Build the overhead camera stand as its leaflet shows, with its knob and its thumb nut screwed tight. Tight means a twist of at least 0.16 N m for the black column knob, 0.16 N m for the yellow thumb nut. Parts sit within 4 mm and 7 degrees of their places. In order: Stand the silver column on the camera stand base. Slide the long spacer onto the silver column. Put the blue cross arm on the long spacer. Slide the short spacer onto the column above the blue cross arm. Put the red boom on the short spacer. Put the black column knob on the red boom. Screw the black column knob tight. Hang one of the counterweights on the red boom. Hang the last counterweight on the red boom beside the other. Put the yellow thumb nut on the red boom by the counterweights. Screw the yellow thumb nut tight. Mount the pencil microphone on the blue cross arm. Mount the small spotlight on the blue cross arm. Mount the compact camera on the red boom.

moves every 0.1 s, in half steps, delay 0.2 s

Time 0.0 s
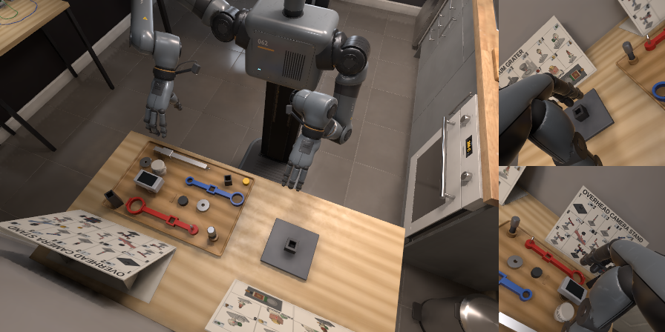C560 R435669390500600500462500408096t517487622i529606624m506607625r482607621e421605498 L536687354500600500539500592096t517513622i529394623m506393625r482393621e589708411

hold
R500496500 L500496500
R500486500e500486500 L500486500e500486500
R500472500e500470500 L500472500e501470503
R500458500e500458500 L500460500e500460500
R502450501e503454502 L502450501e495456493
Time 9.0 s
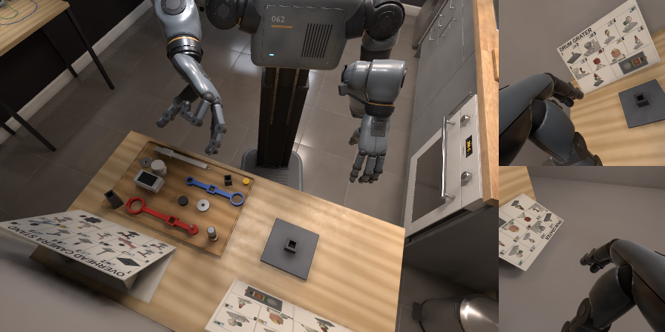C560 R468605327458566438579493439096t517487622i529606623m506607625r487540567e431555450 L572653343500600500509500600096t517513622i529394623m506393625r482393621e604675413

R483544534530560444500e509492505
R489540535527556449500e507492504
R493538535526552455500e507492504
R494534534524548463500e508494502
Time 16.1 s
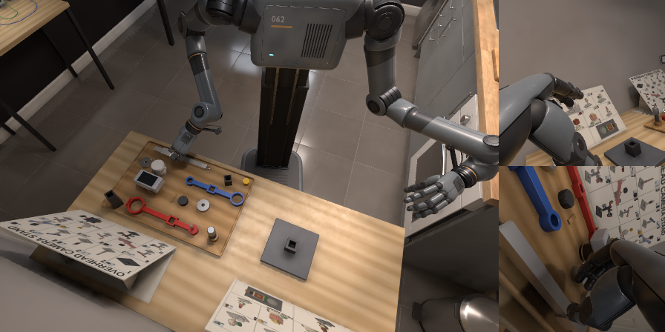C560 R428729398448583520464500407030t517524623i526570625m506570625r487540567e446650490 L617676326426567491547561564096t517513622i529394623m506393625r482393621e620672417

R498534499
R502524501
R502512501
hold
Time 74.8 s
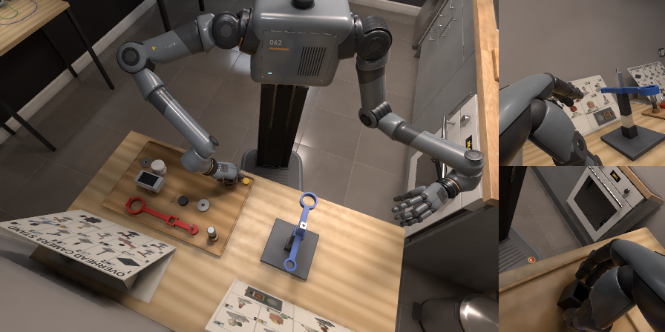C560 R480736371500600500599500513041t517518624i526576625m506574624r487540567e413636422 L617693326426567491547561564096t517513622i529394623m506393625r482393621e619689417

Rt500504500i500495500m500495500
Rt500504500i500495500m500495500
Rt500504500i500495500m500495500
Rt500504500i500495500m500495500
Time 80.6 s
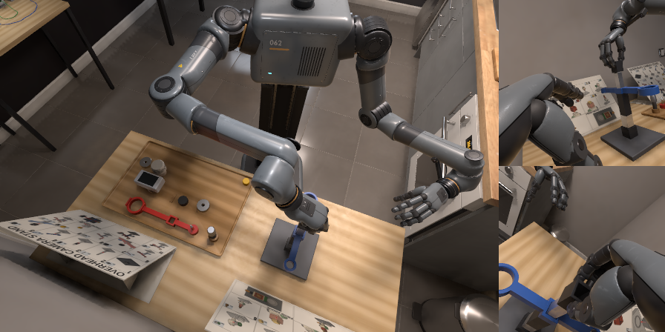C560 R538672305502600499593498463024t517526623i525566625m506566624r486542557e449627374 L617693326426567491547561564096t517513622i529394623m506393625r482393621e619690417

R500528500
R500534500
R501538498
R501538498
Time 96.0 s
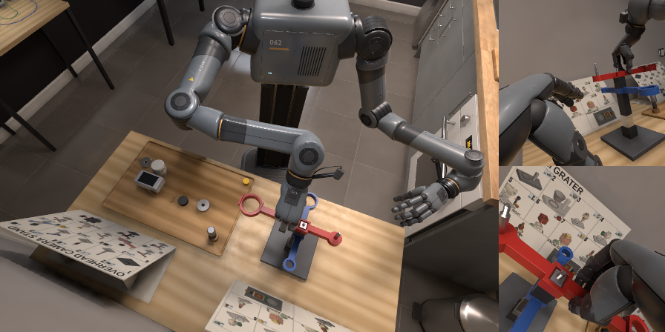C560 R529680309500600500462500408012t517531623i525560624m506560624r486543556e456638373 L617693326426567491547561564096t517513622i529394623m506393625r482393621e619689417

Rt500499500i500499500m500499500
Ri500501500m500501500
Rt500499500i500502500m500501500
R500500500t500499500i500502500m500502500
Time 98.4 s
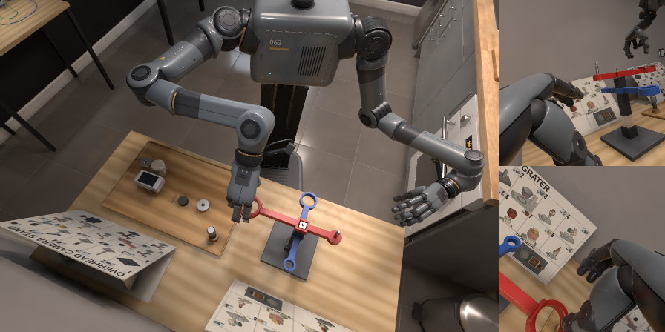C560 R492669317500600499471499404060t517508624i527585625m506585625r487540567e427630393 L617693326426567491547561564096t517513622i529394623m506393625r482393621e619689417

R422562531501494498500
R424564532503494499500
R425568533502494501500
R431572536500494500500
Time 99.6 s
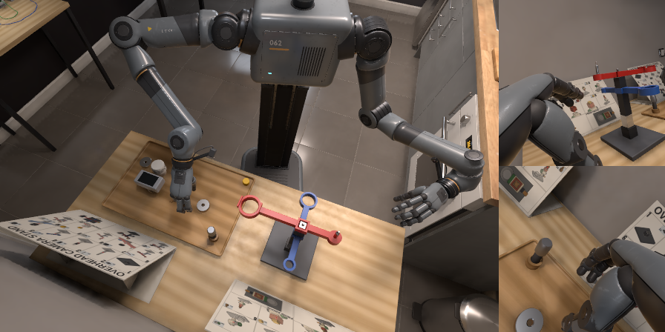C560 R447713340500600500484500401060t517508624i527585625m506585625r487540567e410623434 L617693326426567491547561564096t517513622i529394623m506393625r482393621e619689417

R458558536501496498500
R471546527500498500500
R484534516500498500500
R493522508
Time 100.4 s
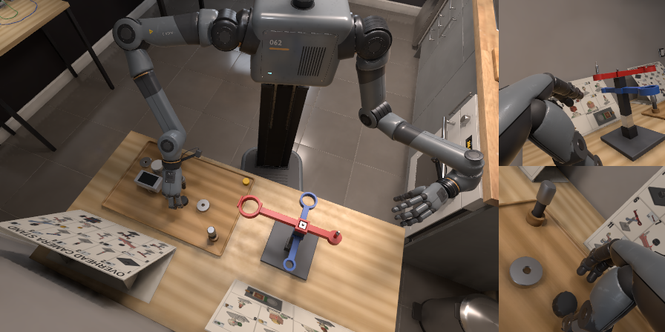C560 R437729349500600501488501401060t517508624i527585625m506585625r487540567e409627439 L617693326426567491547561564096t517513622i529394623m506393625r482393621e619689417

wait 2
R500508500
R498516499
R497528501
R499538502
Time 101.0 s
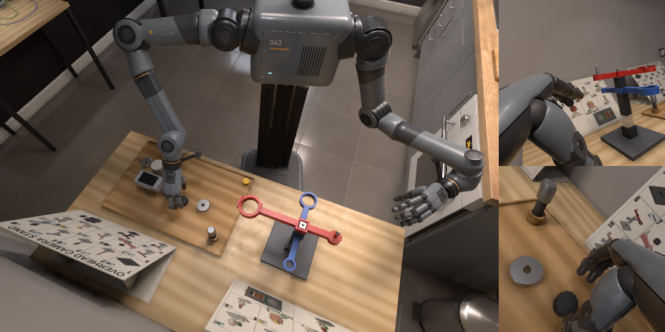C560 R436731349500600501488501401060t517508624i527585625m506585625r487540567e410628439 L617693326426567491547561564096t517513622i529394623m506393625r482393621e619689417

R500538500
R500532500
R500520500
R500512500
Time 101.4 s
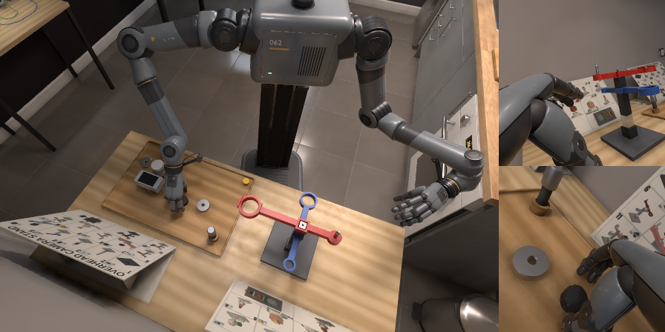C560 R436738349500600501488501401060t517508624i527585625m506585625r487540567e410635439 L617693326426567491547561564096t517513622i529394623m506393625r482393621e619689417

hold
hold
hold
Rt500506500i500495500m500495500
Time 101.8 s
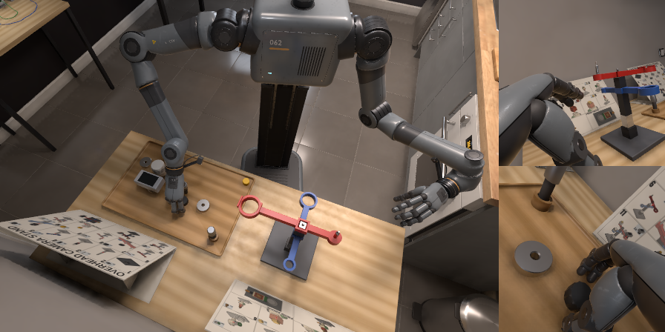C560 R436740349500600501488501401060t517508624i527585625m506585625r487540567e411637439 L617693326426567491547561564096t517513622i529394623m506393625r482393621e619689417

hold
Ri500495500m500495500
Rt500504500i500495500m500495500
Rt500504500i500495500m500495500
Rt500504500i500495500m500494500
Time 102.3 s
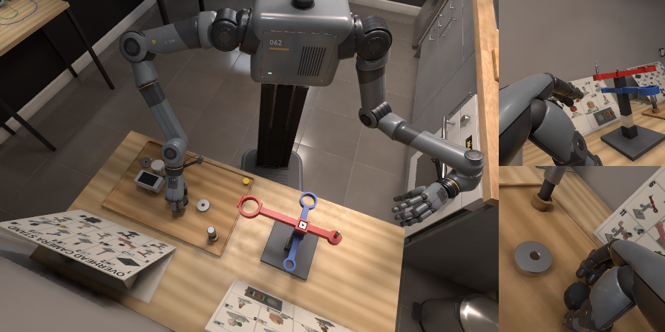C560 R436740349500600501488501401046t517515624i526578625m506578625r487540567e411637439 L617693326426567491547561564096t517513622i529394623m506393625r482393621e619689417

Rt500504500i499495500m500494500
Rt500504500i499495500m500494500
Rt500504500i499495500m500494500
Rt500500499i499494500m500499500
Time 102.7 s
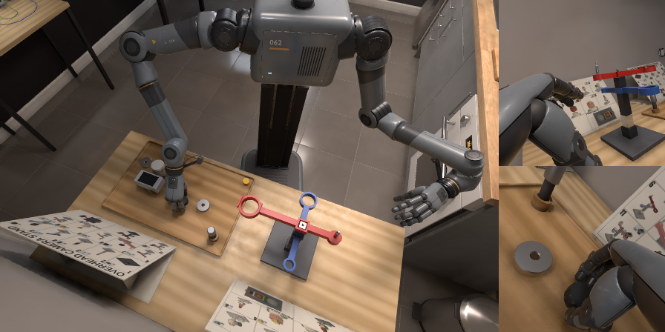C560 R436740349500600501488501401036t517519624i526572625m506571625r487540567e411637439 L617693326426567491547561564096t517513622i529394623m506393625r482393621e619689417

Ri499494500
R499498502t500507499i500498499m500496498
R499490502t501519497i500494498m500491497r500500498
R500480500t502520497r500500497
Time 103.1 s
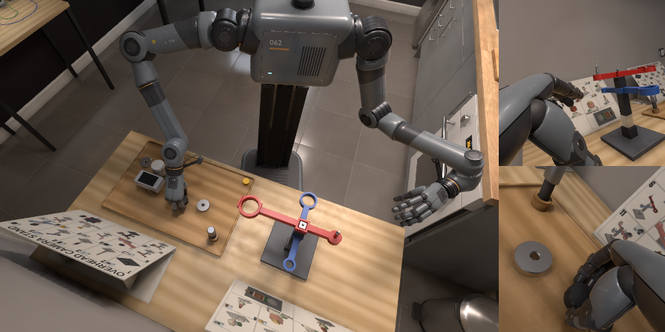C560 R436740349500600501488501401034t517518623i525568625m506570625r487540567e411637439 L617693326426567491547561564096t517513622i529394623m506393625r482393621e619689417

R500472500t502520496i499491498m500490497
R500468500t502520495m500489496r500500497
R500472500r500500497
R500480500i499490497r500500497
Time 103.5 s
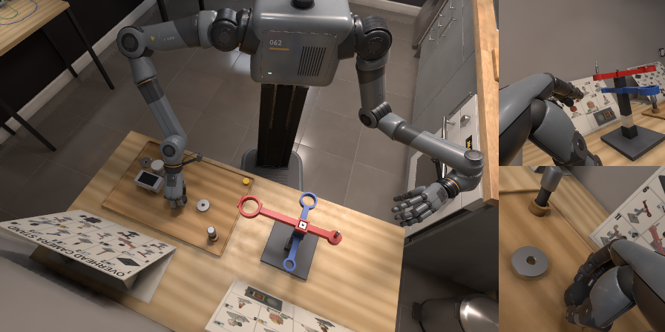C560 R436734349500600500488500401031t517521623i525569625m506569625r487540563e410632439 L617693326426567491547561564096t517513622i529394623m506393625r482393621e619689417

R500488500r500500497
hold
Rr500501497
hold
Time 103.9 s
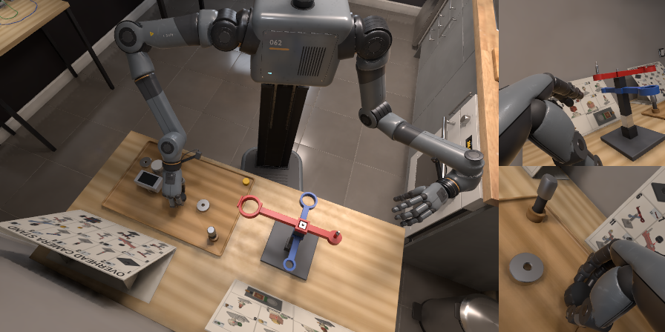C560 R436731349500600501488501401031t517521623i525568624m506569624r487540560e410629439 L617693326426567491547561564096t517513622i529394623m506393625r482393621e619689417

hold
R502494492500496500500i499491498m500489497r500501499
R506488482500490500500
R512480468499482502500
R519470455499476502500
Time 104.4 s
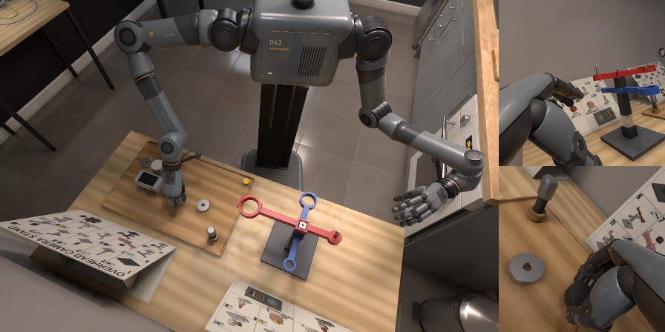C560 R436730348500600501490501400031t517521623i525568624m506569625r487542557e410629438 L617693326426567491547561564096t517513622i529394623m506393625r482393621e619689417

R527460446500470500500
R531452442500466500500t502521495i499490497m500488496r500501499e503470451
R537448443500464500500t502523494i499489497
R541446445500464500500t502525493i499488497m500486495
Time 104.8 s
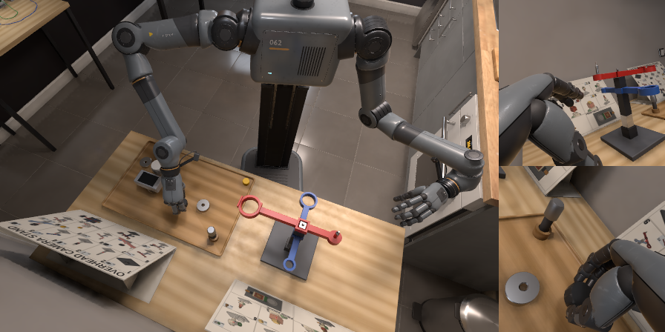C560 R441724338500600500510500401031t517521623i525569625m506569625r487542557e410625430 L617693326426567491547561564096t517513622i529394623m506393625r482393621e619690417

R543450449500464500500t503528492i499486496m500485494
R545454450500464500500
R547454451500464500500
R550452453499464502500
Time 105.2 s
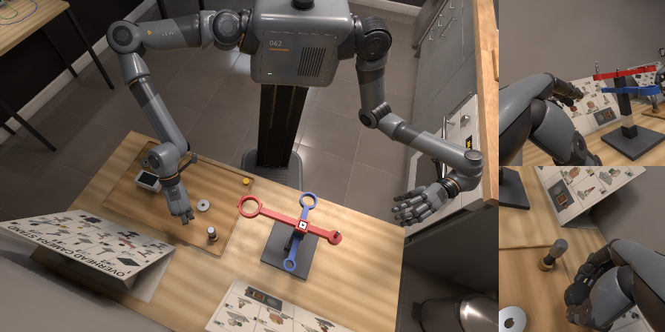C560 R451712325500600500540500408031t517521623i525568624m506569625r486543556e412619419 L617693326426567491547561564096t517513622i529394623m506393625r482393621e619690417

R554452455499464502500
R558454460500464500500
R559454462500464500500
R560454461500464500500
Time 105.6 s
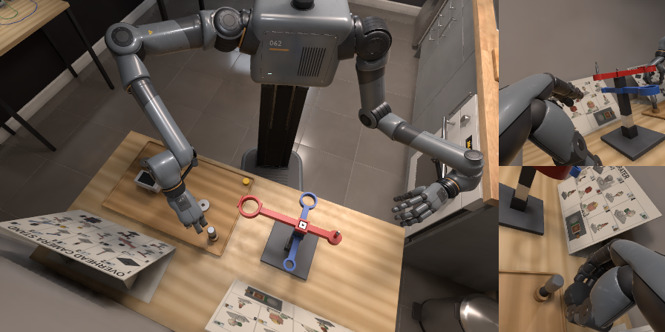C560 R461703316499600499560500420031t517521623i525568624m506569625r486543556e416616409 L617693326426567491547561564096t517513622i529394623m506393625r482393621e619690417

R563454463500464500500
R566454469500464500500
R570454471500464500500e535498447
R569458473500466500500e539500444
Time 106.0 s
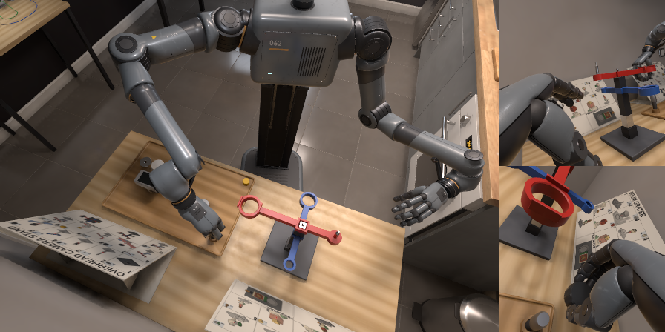C560 R475693308500600499580500440031t517521623i525568624m506569625r486543556e422618398 L617693326426567491547561564096t517513622i529394623m506393625r482393621e619690417

R568458474500464500500
R568460479500464500500
R570460483500466500500
R572462486500466500500
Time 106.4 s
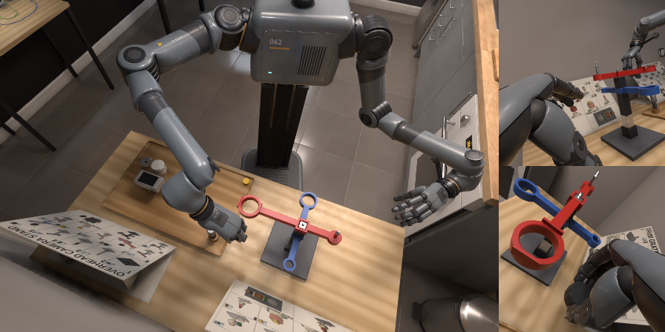C560 R492682302500600499594500467031t517521623i525568624m506569625r486543556e431619387 L617694326426567491547561564096t517513622i529394623m506393625r482393621e619689417

R574462487498464499500
R575462490498464499500e561494454
R574464496500466500500e563486458
R574468504500466500500
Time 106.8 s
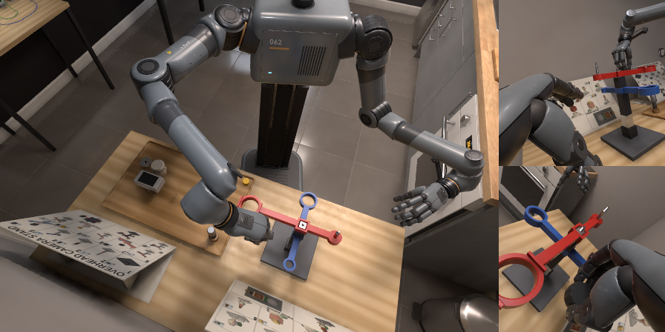C560 R509674299501600498600499493031t517521623i525568624m506569625r486543556e444619377 L617693326426567491547561564096t517513622i529394623m506393625r482393621e619689417

R577474510500464500500
R580476514500464500500
R577482519499466502500
R569488521497470501500
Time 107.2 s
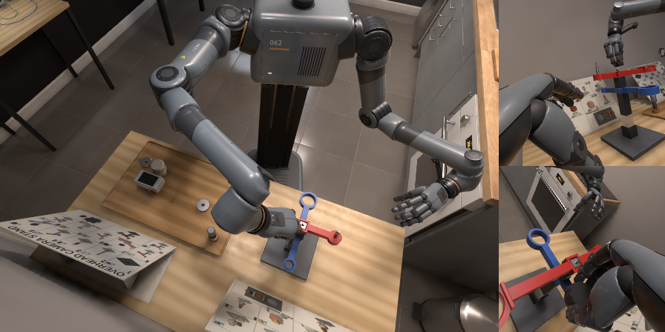C560 R523669301501600499599499517031t517521623i525568624m506569625r486543556e458618370 L617693326426567491547561564096t517513622i529394623m506393625r482393621e619689417

R551500520498476499500
R533508515501484498500
R515514506500492500500e517498494
R504518500e507500495
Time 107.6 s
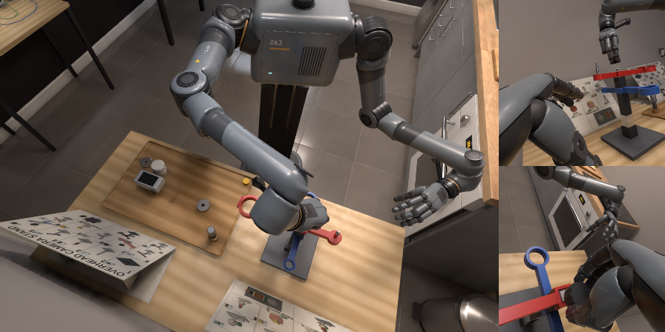C560 R537667305501600498593500537031t517521623i525568624m506569625r486543556e467619367 L617694326426567491547561564096t517513622i529394623m506393625r482393621e619689417

R500512500500500500500
R501508503
hold
hold
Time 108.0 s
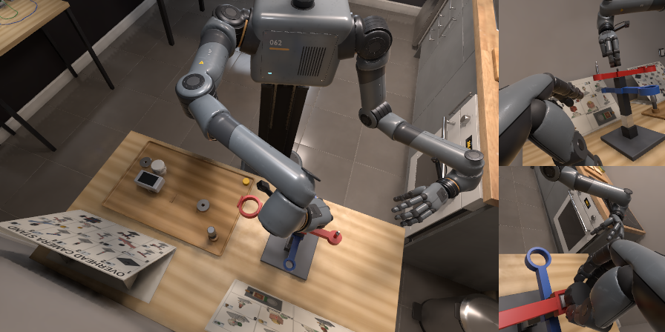C560 R538670305501600498592500539031t517521623i525568624m506569625r486543556e468619367 L617693326426567491547561564096t517513622i529394623m506393625r482393621e619689417

R498500499
hold
R500500500
hold
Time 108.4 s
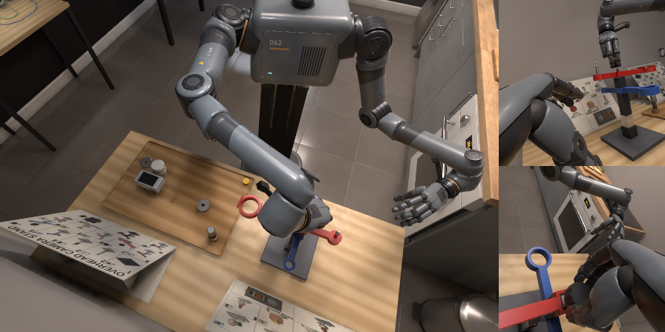C560 R538671305501600498592500539031t517521623i525568624m506569625r486543556e468619367 L617693326426567491547561564096t517513622i529394623m506393625r482393621e619689417

R499500502498500499500
R498502503
R498506503
R499510502
R499512502
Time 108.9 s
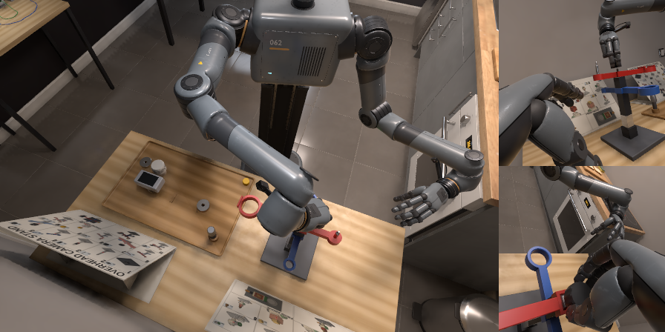C560 R538671306502600498592499539031t517521623i525568624m506569625r486543556e467620367 L617693326426567491547561564096t517513622i529394623m506393625r482393621e619689417

R500510500
R500510500
hold
R500504500
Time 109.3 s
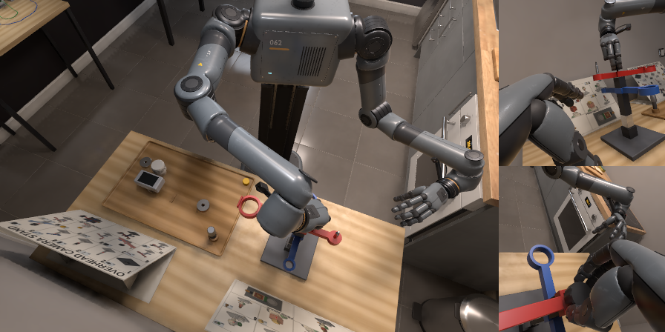C560 R538674306502600498592499539031t517521623i525568624m506569625r486543556e467621367 L617693326426567491547561564096t517513622i529394623m506393625r482393621e619689417

R500502500
hold
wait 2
R500502500500520500500
R499502502500544500500t503527492i499488496
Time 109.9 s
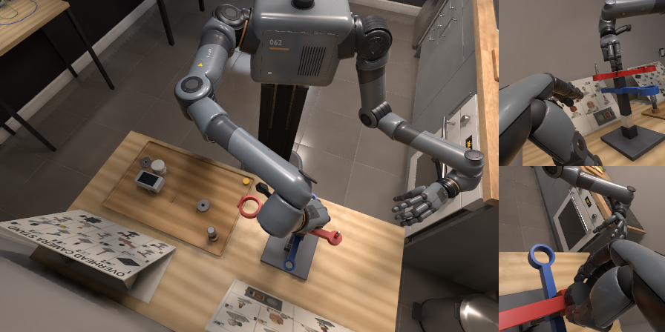C560 R538674306502600498592499539031t517521623i525568624m506569624r486543556e467621367 L617693326426567491547561564096t517513622i529394623m506393625r482393621e619689417

R496502502500570500500e427478523
R496502502500588500500
R501502503499586497500e444436530
R502502504499576497500e479408520
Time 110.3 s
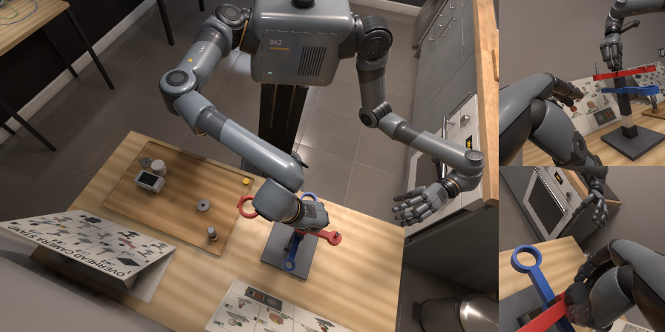C560 R538674306500600497600500492031t517521623i525568624m506569624r486543556e454617371 L617693326426567491547561564096t517513622i529394623m506393625r482393621e619689417

R499502502501570498500e501400519
R499502502501566498500
R499502502500564500500
R499502502500564500500
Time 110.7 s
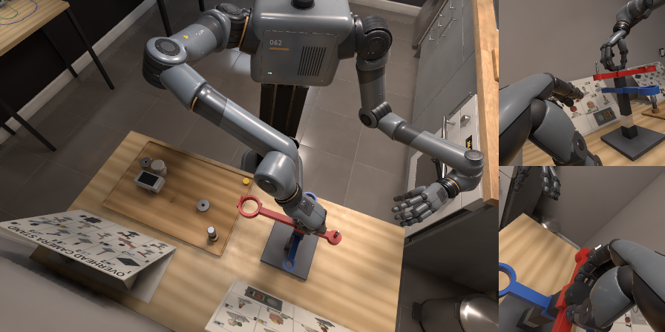C560 R538674306500600497581499442031t517521623i525568624m506569624r486543556e452598375 L617694326426567491547561564096t517513622i529394623m506393625r482393621e619689417

R499502502501574498500
R499502502501586498500
R501502503500594500500
R501502503500598500500e558502476
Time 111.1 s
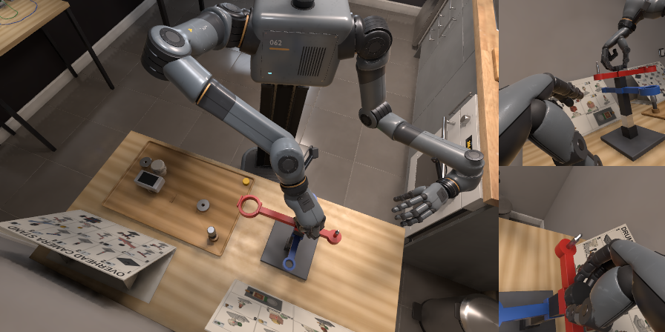C560 R538674306499600499530499405031t517522623i525568624m506569624r486543556e455597375 L617693326426567491547561564096t517513622i529394623m506393625r482393621e619689417

R501502503500600500500
R502502501500602500500e586504476
R502502501502600501500
R502502501502600501500
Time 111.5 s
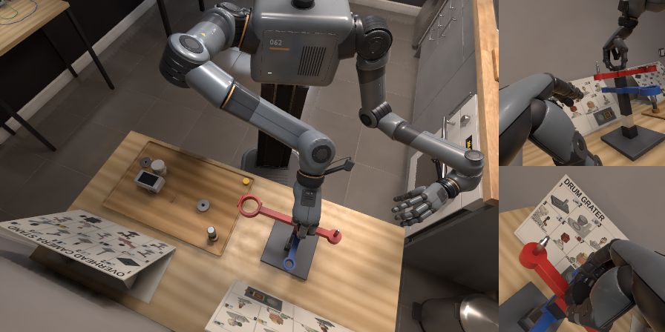C560 R538674306500600499457499410031t517522623i525568624m506569624r486543556e469597370 L617694326426567491547561564096t517513622i529394623m506393625r482393621e619689417

R501504503502586501500e582524485
R503504502502564501500
R502502504502538501500
R502502504502516501500
